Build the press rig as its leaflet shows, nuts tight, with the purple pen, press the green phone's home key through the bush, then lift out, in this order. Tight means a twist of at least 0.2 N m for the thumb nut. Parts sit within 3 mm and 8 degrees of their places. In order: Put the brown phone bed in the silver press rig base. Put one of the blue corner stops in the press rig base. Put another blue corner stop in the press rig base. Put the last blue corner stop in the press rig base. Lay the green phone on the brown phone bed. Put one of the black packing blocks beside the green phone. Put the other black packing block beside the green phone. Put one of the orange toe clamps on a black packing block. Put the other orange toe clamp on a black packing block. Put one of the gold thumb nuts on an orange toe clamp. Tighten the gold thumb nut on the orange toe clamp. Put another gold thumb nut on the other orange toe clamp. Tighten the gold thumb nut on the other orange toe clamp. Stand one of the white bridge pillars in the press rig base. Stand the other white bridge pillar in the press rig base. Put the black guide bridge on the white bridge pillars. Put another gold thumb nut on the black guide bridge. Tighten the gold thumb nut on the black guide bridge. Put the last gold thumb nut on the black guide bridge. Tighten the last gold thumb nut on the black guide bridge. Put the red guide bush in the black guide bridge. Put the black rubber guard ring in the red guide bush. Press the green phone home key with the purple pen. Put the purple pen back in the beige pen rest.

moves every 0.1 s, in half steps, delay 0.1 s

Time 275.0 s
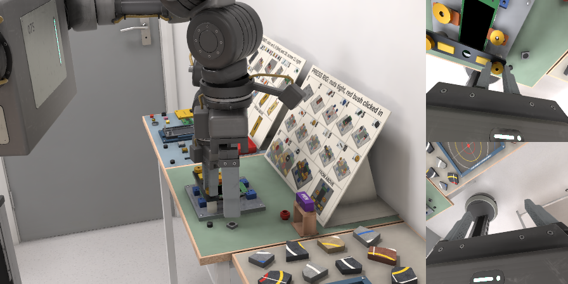C522 R501590425500600500498500400110e448495400 L490657553497600499520499402024e494553604

L503498498495618496500
L503498498495616496500
L503498498493616497500
L502498496493614497500e500496503
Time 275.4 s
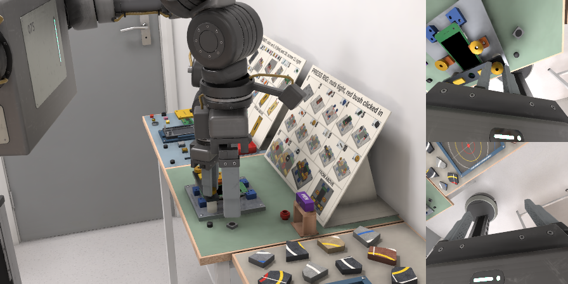C522 R501590425500600500498500400110e448495400 L490657553497600500450498413024e495550602

L502498496493616497500
L502498496494618499500e500500503
L502498496494618499500e499504506
L500498497494616499500
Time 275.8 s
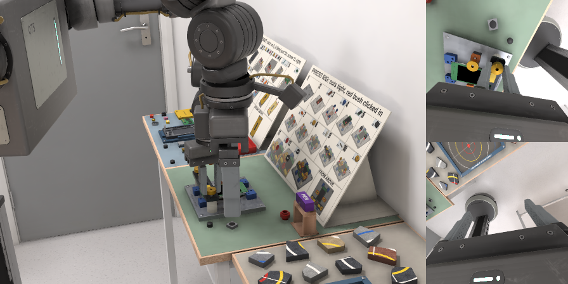C522 R501590425500600500498500400110e448495401 L490657553497600499403497477024e495549601

L500498497494616499500e500498503
L500498497494616499500e499504506
L500498497496618498500
L500498497496616498500
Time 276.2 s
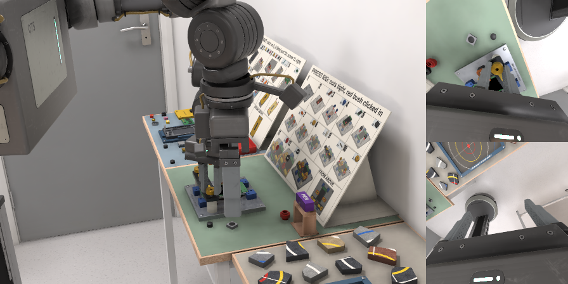C522 R501590425500600500498500400110e448495400 L490657553497600499416498555024e495549602

L500500497496616498500
L500500497496604498500
L500500497496568498500
hold
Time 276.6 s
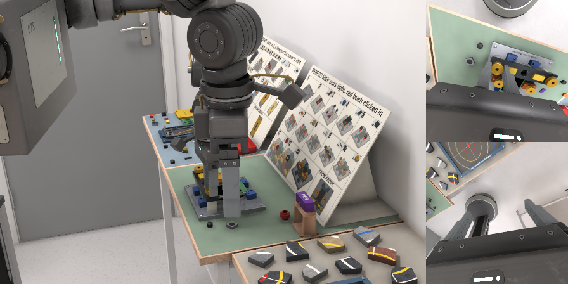C522 R501590425500600500498500400110e448495400 L490657553497600499479500598024e495547599

L500500497497504500500
hold
L500500497497500500514
L500500497497500500510
hold
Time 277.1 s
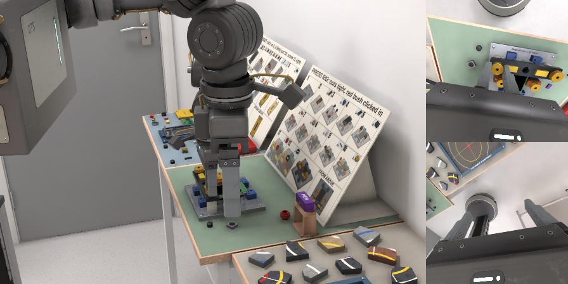C522 R501590425500600500498500400110e448495400 L490657553497600499482500598024e495546599

hold
L498500501500498500500
L498500501500470500500
L498500501501426502500
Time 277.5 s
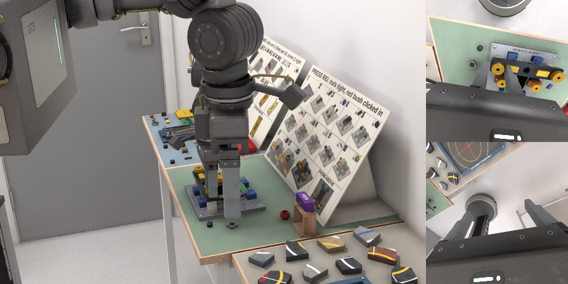C522 R501590425500600500498500400110e448495400 L490657553498600498475501597034e495547600

L501500502501394502500
L501500502504384502500e499514513
L500500500504384502500
L500498500504382502500
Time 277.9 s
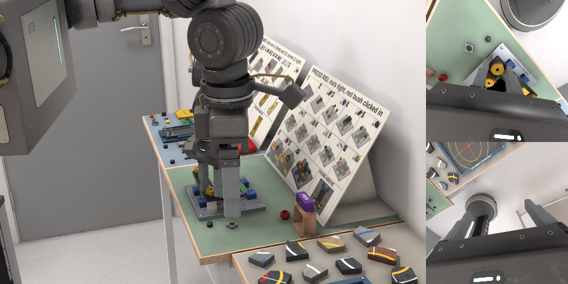C522 R501590425500600500498500400110e448495400 L490657553497600498421499561034e495550602

L500498500503382500500
L497500500503382500500
L497500500501382502500e498516511
L500500500502384503500
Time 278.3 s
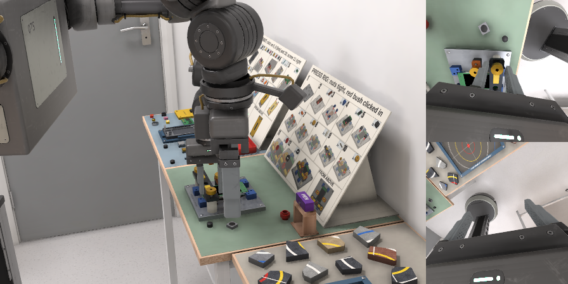C522 R501590425500600500498500400110e448495400 L490657553498600498401497484034e494554605

L502498499504382502500
L499498498504384502500
L497502500504382502500
L498502501503382500500
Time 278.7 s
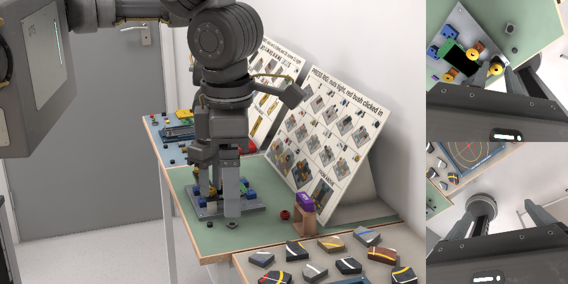C522 R501590425500600500498500400110e448495401 L490657552497600498454497411034e493559607

L500500500503382500500e497512507
L500500500502382503500
L500500500502384503500
L498500501504382502500
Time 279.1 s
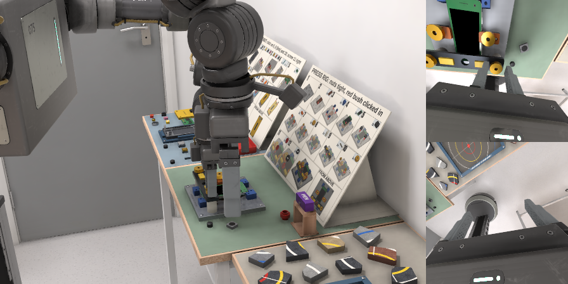C522 R501590425500600500498500400110e448495401 L490657553497600498533499406034e493562609

L500500500504382502500e498510501
L500500500504382502500e502490496
L500500500504384502500
L499498498503382500500
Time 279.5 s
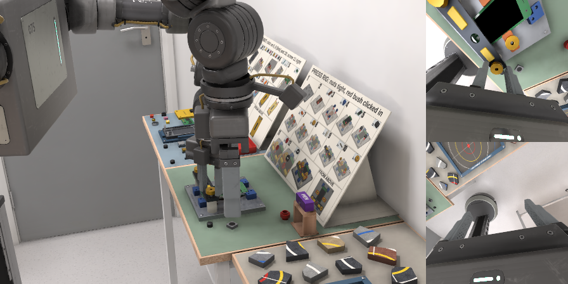C522 R501590425500600500498500400110e448495401 L490657553498600498587501451034e493563609

L497500500501382502500e500500503
L498500501502384503500e502490496
L500500503502382503500
L500498500504382502500
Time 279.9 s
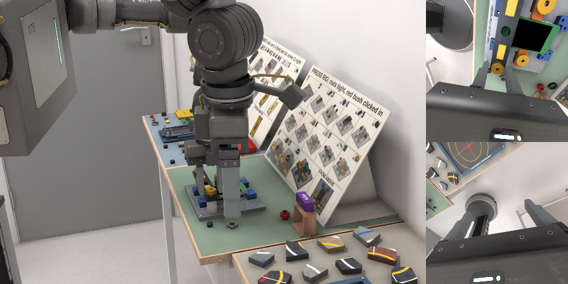C522 R501590425500600500498500400110e448495401 L490657553498600498591503541034e492563609

L500500500504384502500e500502500
L500500500504384502500e503490493
L500500500501412502500
L499498498500454500500
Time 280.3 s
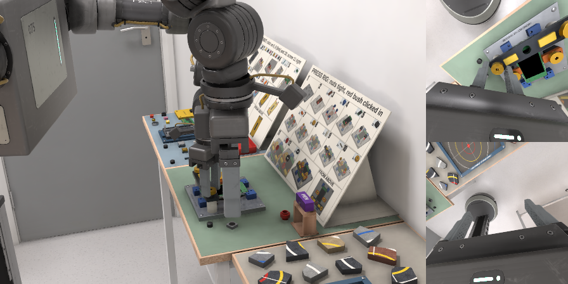C522 R501590425500600500498500400110e448495401 L490657553497600499543502590034e492563609

L498500501500488500500
L498500501500500500466
hold
hold
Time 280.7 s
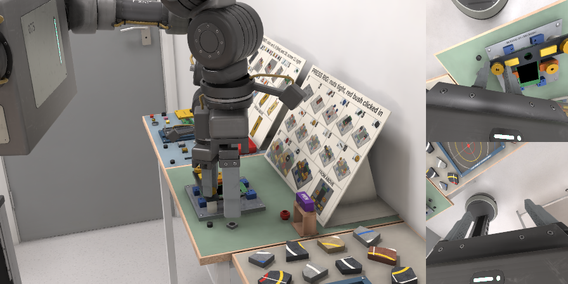C522 R501590425500600500498500400110e448495400 L490657553498600499533502594025e492564609

hold
hold
L498500497498530501500
L498500497497574500500e504482492
L498500497496606498500
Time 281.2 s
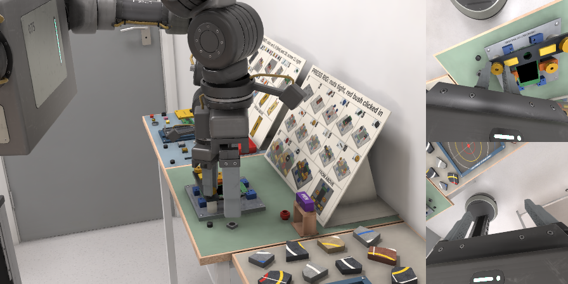C522 R501590425500600500498500400110e448495400 L490657553498600499539502592024e492563609

L498500497496618498500
L498500497496620498500
L498498497496618501500e503482493
L498498497496620501500
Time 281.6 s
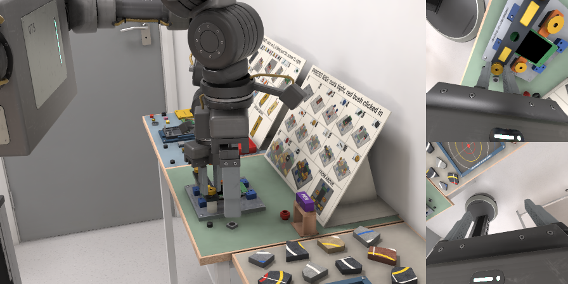C522 R501590425500600500498500400110e448495401 L490657553498600499595502530024e493559607

L498500497497618500500
L498500497496618498500e503480490
L499500496496620498500
L498500497494620499500
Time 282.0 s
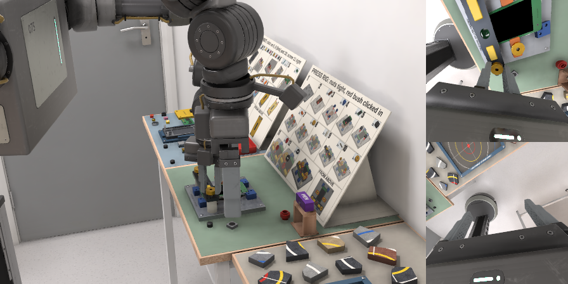C522 R501590425500600500498500400110e448495400 L490657553498600499587501451024e494555605

Re499500498 L498500497496622498500e502480489
L498500497496618498500
L499500496496618498500
L499500496496618498500e502482489
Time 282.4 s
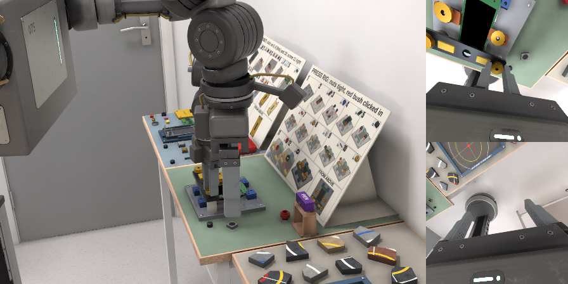C522 R501590425500600500498500400110e448495400 L490657553498600499532500405024e494552603

L499500496494620499500e501488494
L500500497494620499500e500500503
L500500497494620499500
L500500497494620499500e500500507
